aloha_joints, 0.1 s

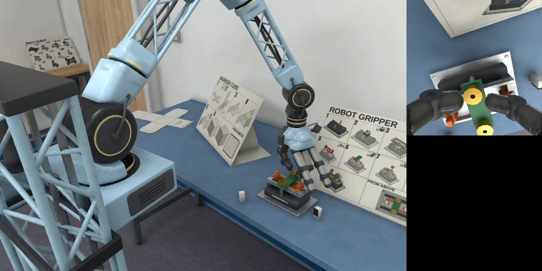R joints 3 43 -24 114 31 29 68, 605 -233 96, -1 -3 -100, -45 -89 3, 26, tips 0 -26 158, 30 124 157, 0 24 160, -30 124 157. Torso joints 580. Base. Camera -289 -628 717, 67 60 -44, 64 -77 -6
[0.059, 0.754, -0.414, 1.993, 0.540, 0.503, 1.185, 0.17, 0.000, -0.026, 0.158, 0.030, 0.124, 0.157, 0.000, 0.024, 0.160, -0.030, 0.124, 0.157, 0.580, 0.000, 0.000, 0.000]

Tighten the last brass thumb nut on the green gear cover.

[0.142, 0.730, -0.309, 1.999, 0.408, 0.460, 0.868, 0.17, 0.000, -0.025, 0.157, 0.030, 0.124, 0.157, 0.000, 0.024, 0.160, -0.030, 0.124, 0.157, 0.580, 0.000, 0.000, 0.000]
